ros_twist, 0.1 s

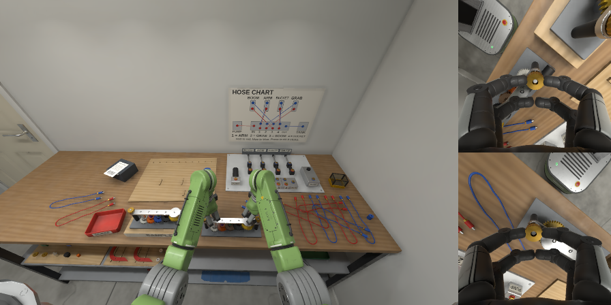R 501 -102 87, 0 0 -100, -59 80 0, 19, tips 19 -18 131, 18 17 131, -18 8 127, -18 -8 126. L 494 107 87, 0 0 -100, 80 60 0, 19, tips 19 18 130, 18 -17 130, -18 -8 127, -18 9 126. Base. Camera 119 3 779, 77 3 -63, 3 -100 0

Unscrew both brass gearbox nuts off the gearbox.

right_twist: {linear: {x: -0.036, y: 0.021, z: 0.002}, angular: {x: -0.01, y: -0.01, z: 2.18}}
right_gripper: {position: 0.004}
right_thumb: {thumb_x: 0.000, thumb_y: 0.000, thumb_z: 0.000}
right_index: {index_x: 0.000, index_y: 0.013, index_z: 0.009}
right_middle: {middle_x: 0.000, middle_y: 0.012, middle_z: 0.011}
right_ring: {ring_x: 0.000, ring_y: 0.000, ring_z: 0.000}
left_twist: {linear: {x: 0.020, y: 0.033, z: 0.001}, angular: {x: 0.00, y: 0.01, z: 2.19}}
left_gripper: {position: 0.004}
left_thumb: {thumb_x: 0.000, thumb_y: 0.000, thumb_z: 0.000}
left_index: {index_x: 0.000, index_y: 0.000, index_z: 0.000}
left_middle: {middle_x: 0.000, middle_y: 0.000, middle_z: 0.000}
left_ring: {ring_x: 0.000, ring_y: 0.000, ring_z: 0.000}
cmd_vel: {linear: {x: 0.000, y: 0.000}, angular: {z: 0.00}}
